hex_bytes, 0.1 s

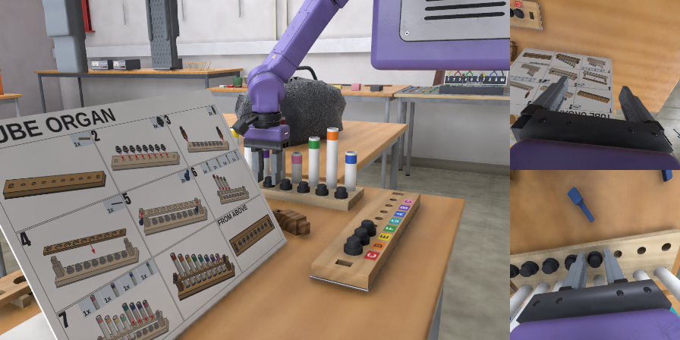R 22 287 969, 0 100 0, -87 0 49, 34. L -121 3 409, 0 100 0, -55 0 -83, 94. Base. Camera 330, -1 27 96, 100 2 0

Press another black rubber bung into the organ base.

800800800800800800FFE800800800800800800000800800800
